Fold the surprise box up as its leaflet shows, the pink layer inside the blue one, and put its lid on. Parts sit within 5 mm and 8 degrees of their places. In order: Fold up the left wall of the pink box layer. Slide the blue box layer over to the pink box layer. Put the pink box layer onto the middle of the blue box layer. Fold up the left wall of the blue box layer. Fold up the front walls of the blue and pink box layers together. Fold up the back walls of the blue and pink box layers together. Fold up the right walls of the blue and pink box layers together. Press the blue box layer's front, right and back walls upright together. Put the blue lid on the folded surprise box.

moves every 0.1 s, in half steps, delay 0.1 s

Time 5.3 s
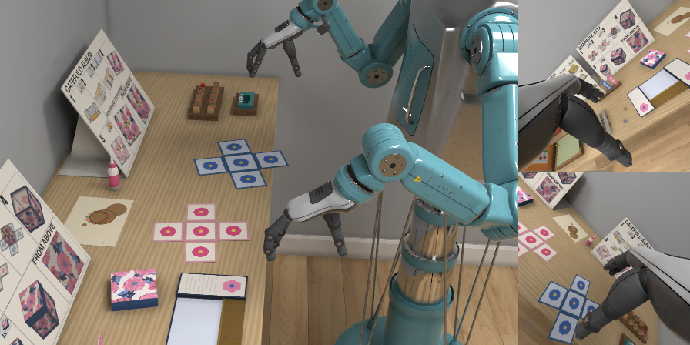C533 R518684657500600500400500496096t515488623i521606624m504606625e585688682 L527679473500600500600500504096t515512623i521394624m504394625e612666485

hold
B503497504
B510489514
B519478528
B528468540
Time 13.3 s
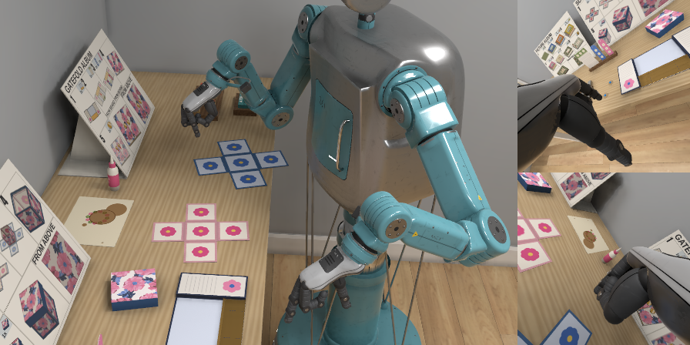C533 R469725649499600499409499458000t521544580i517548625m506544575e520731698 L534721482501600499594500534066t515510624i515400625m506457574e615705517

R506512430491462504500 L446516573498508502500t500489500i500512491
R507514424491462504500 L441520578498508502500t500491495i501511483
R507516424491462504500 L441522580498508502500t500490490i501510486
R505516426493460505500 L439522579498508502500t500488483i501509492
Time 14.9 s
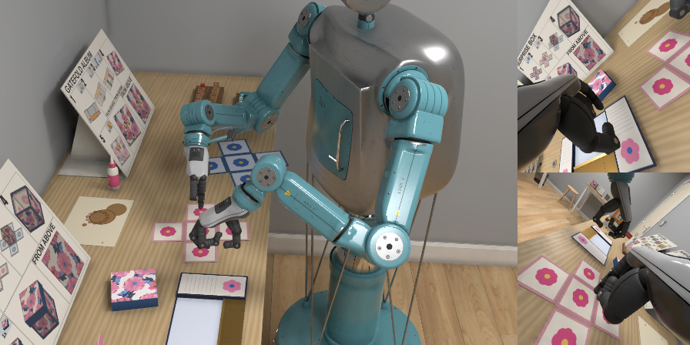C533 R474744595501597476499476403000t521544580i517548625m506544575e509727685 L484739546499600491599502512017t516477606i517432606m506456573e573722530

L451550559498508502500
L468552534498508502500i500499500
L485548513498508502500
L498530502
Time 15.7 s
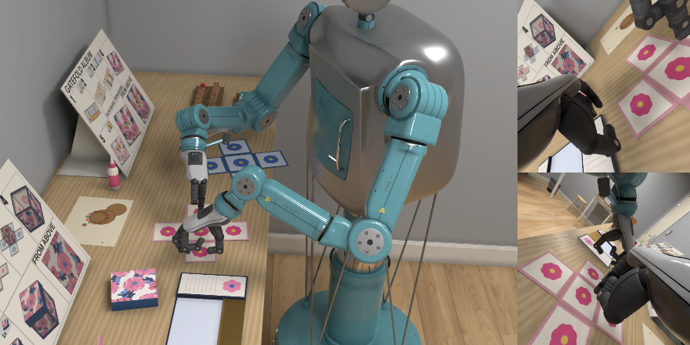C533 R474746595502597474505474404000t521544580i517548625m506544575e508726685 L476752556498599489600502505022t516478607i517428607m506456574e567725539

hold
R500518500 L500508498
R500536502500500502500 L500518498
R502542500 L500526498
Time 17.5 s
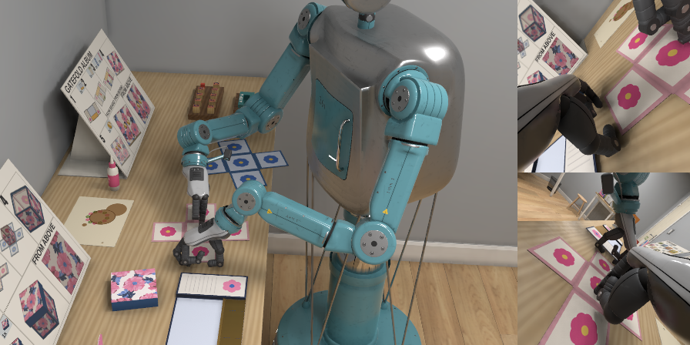C533 R474757595501596473506473404000t521544580i517547624m506544575e511728686 L476761557497599489600504505022t516478606i517428607m506456574e570727541

L500502518t501501500
R500512502 L501500513
L502494511502500500500
Ri499501500 L500484510t503501500
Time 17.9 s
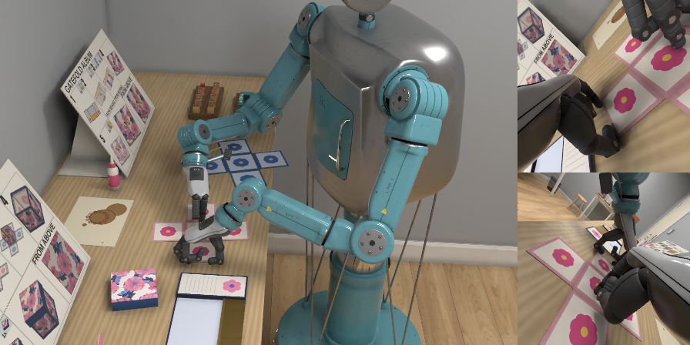C533 R474757595501596473506473404000t521544580i517546624m506544575e511728686 L476761559497599489600503506022t515479606i517427607m506456574e569727542

L498474512
L499466516
R502512502i499502501 L498460522t504501500
L498460528
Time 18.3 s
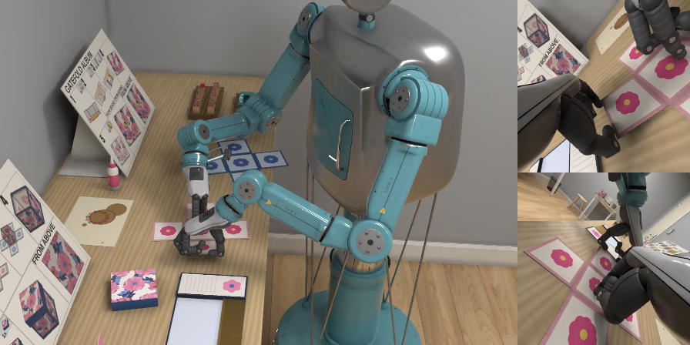C533 R474757595501596473506473404000t521544580i518545623m506544575e511728686 L476756560497599489600504506022t515479606i517427607m506456574e568727542

L498466530502500498500
Ri499506502 L499488506510500500500t505500501i500500501
Ri498507502 L502512480518500500500
Ri498507502 L503532464522500501500
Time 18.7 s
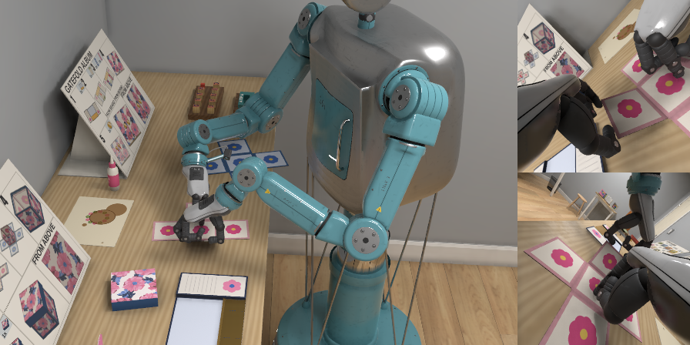C533 R474757595501596473506473404000t521544580i518545623m506544575e511728686 L476750563497600494600503506022t517479606i517427608m506456574e565726543

L504538468520500502500
Rt500501500 L502540480518500502500t499500500
L500538492514500501500t497500500
Ri498507502 L498524498508500502500
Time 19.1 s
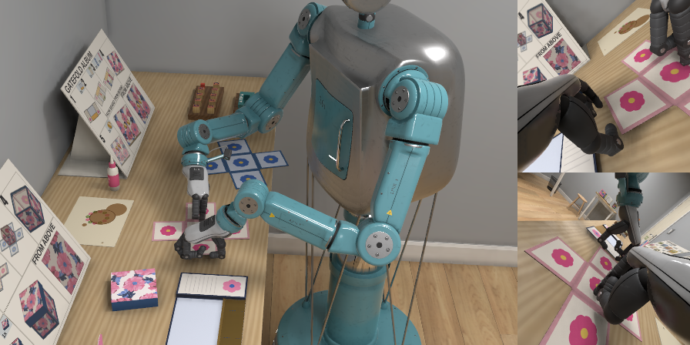C533 R474757595501596474505474404000t521544580i518545623m506544575e511728686 L476758558496600508600503506022t519479607i517427608m506456574e571727540

L500510500
Ri498508502
hold
hold
Ri498509503 L498502508504498499500
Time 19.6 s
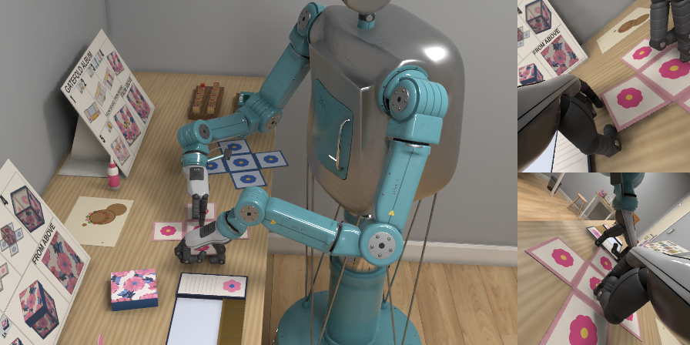C533 R474757595501596474506474404000t521544580i518545624m506544575e511728686 L476760558496599510600504506022t517479607i517427608m506456574e572727540

R500512500 L499504516509498498500
L498504518511498498500
Ri498510503 L498500512510500500500
Ri498511503 L497492505510500500500i500500499
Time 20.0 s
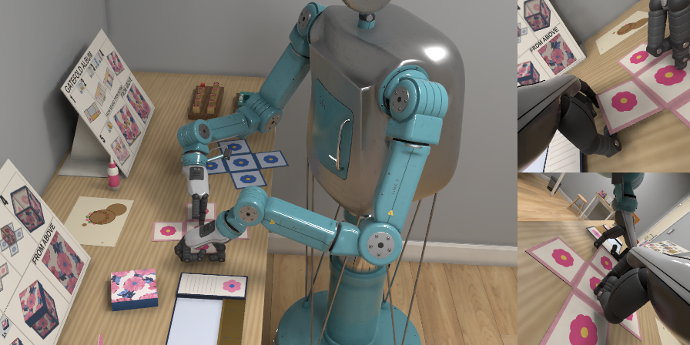C533 R474757595501596473506473404000t521544580i517546624m506544575e511728686 L476761561496599516600502508022t517479607i516427608m506456574e572728542

L498484500510500502500
L496470509514500503500
L495458525518500502500
L494454540520500500500
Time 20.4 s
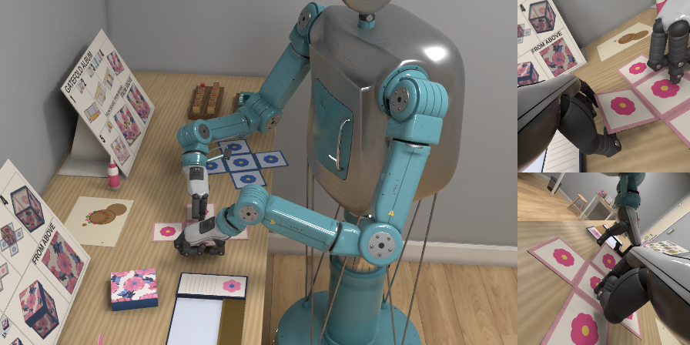C533 R474757595501596473506473404000t521544580i517548625m506544575e511728686 L476756563495597524600503508022t517479607i517427607m506456574e572728541

L492456547522500501500
L493466556524500501500
L493474562524500503500
L494486558518500502500
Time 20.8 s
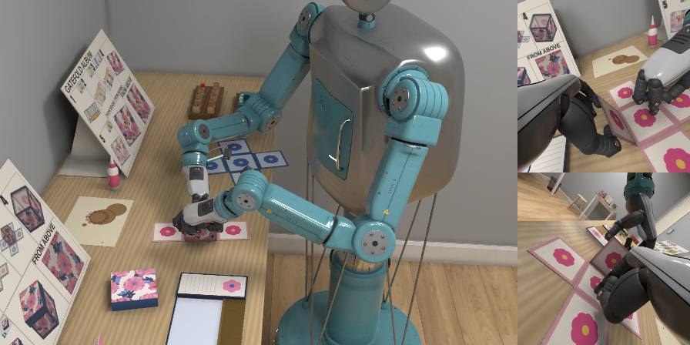C533 R474757595501596473506473404000t521544580i517549625m506544575e511728686 L474747575494592540600502509022t517479607i517427607m506456574e569728544

L495494546512500500500
Ri498508502 L497500532
L499502516
L501494484496500499500
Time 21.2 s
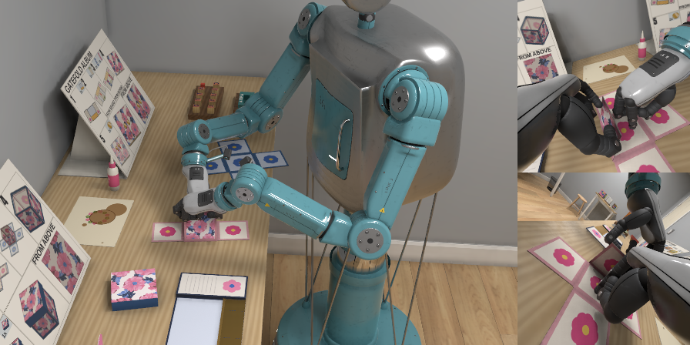C533 R474757595501596473506473404000t521544580i517549625m506544575e511728686 L474746584494588546600502509022t517479607i517427607m506456574e568730550

Ri498507502 L503486458490504500500
L500488459487516503500
L498494479489530506500
Ri499506502 L500494492491536506500
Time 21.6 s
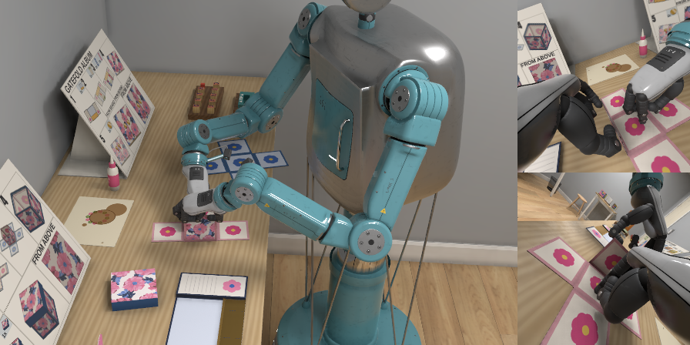C533 R474757595501596473506473404000t521544580i517549625m506544575e511728686 L474744578496591541600504501022t517479607i517427607m506456574e567728545

L500490492493538507500
L500490490492538509500
L498490489492538509500
L500490490492538509500
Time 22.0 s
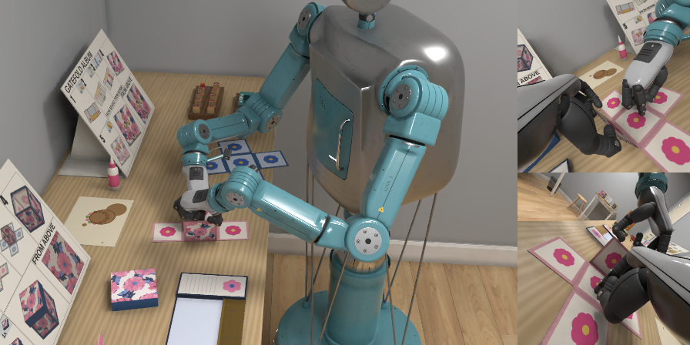C533 R474757595501596473506473404000t521544580i517549625m506544575e511728686 L475742576501594535596509473022t517479607i517427607m506456574e564724539

L500488488494538509500
L500488488494538509500
Ri499505501 L498490489494538509500
L498490489494536509500
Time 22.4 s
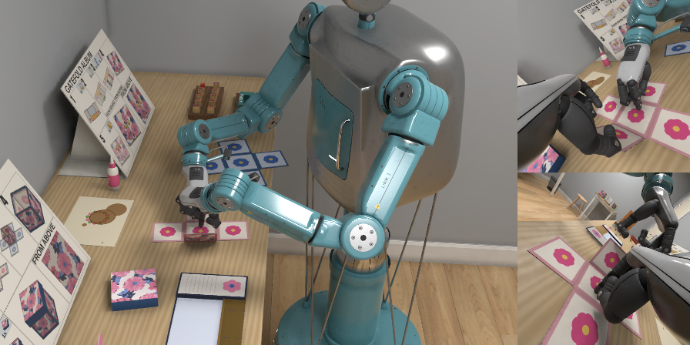C533 R474757595501596473506473404000t521544580i517549625m506544575e511728686 L475739574503596529584513448022t517479607i517427607m506456574e560719534

L500490490494536509500
Ri498507502 L502490490496538509500
L502490490496538511500
L500490490498538512500
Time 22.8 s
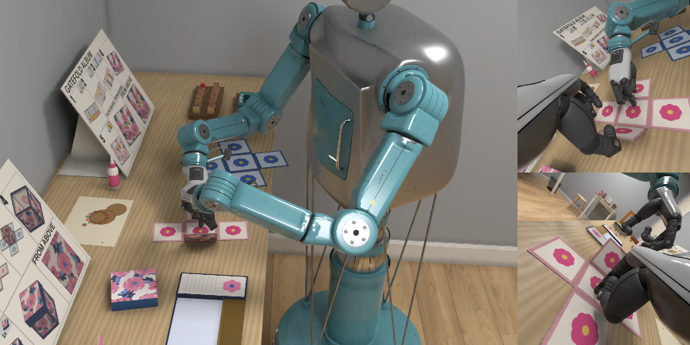C533 R474757595501596473506473404000t521544580i517548625m506544575e511728686 L475737571504597525566516426022t517479607i517427607m506456574e555715532

Ri499506502 L500490488498538512500
Ri499505501 L502490488500538512500
L502490488501536513500
Ri499504501 L500490488505536513500
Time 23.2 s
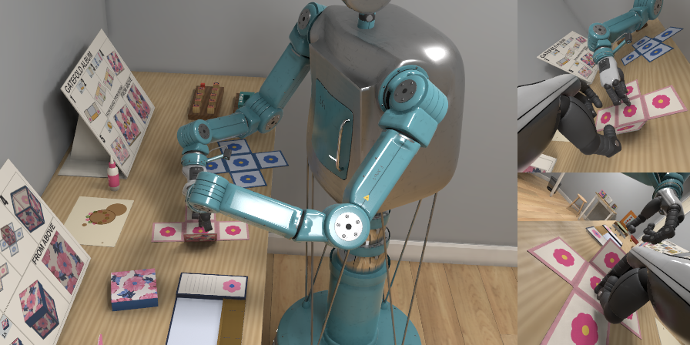C533 R474757595501596473506473404000t521544580i517549625m506544575e511728686 L476735569501597523541520411022t517479607i517427607m506456574e551711531

L499490487510536512500
L497492485514532513500
L499494485520528514500
Ri499503501 L500500488528522512500
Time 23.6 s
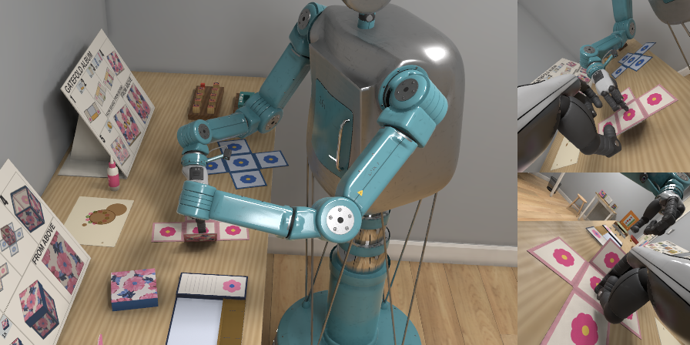C533 R474757595501596473506473404000t521544580i517549625m506544575e511728686 L475733567498595531517531406022t517479607i517427607m506456574e546707532

L498504489531514508500
L497504493522506504500
Ri499502501 L498502498
hold
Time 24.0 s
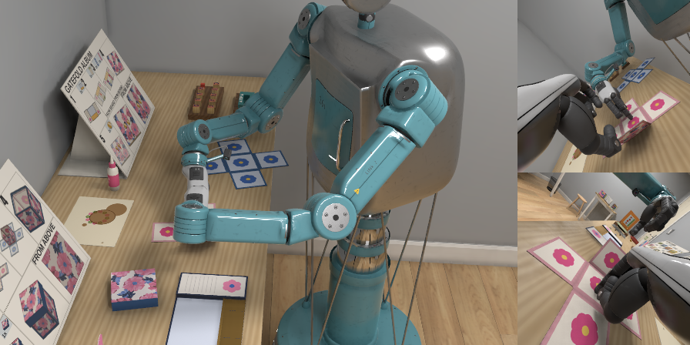C533 R474757595501596473506473404000t521544580i517549625m506544575e511728686 L475733566496588547506548412022t517479607i517427607m506456574e543706534

Ri500501500
Ri499503500
Ri499502500
Ri498507502
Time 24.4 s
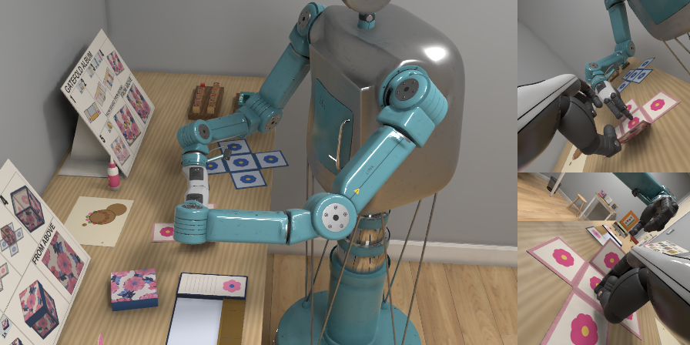C533 R474757595501596473506473404000t521544580i517549624m506544575e511728686 L475733566496588547506547412022t517479607i517427607m506456574e543706534

Ri499501500 L498502498
Ri499500500
Ri500498499
Ri500497499
Ri499502501
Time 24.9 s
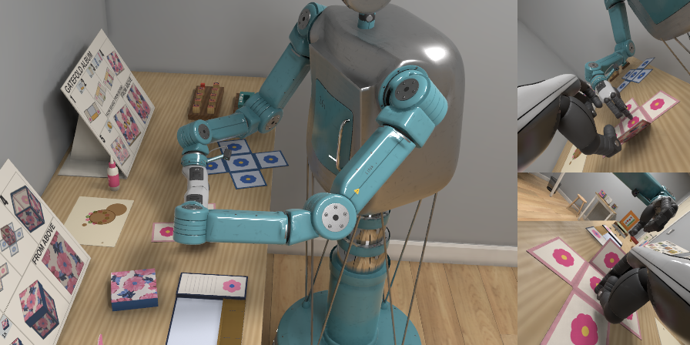C533 R474757595501596473505473404000t521544580i517548624m506544575e511728686 L475733565496588547506547412022t517479607i517427607m506456574e543706534

Ri501495499
Ri501494498 Lt500500501i500499503m500500501
Ri501496498 Lt501505508i500492511m500499512
Ri501494497 Lt501516516i501480517m499491532
Ri501496498 Lt499527515i503474513m498462546
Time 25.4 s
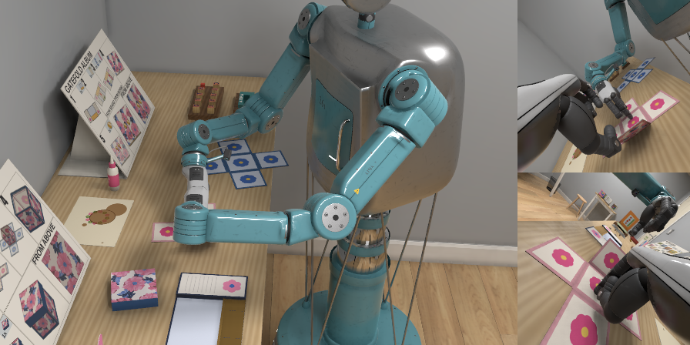C533 R474757595501596473505473404000t521544580i517547624m506544575e511728686 L475733565496588547506547412025t517480609i516425612m506457577e543706534

Ri500497499 Lt498527508i504480506m498441537
Ri501492497 Li504491501m499448518
Ri501495498 Li502495499m500474502
Ri501493497 Li501497499m500490499
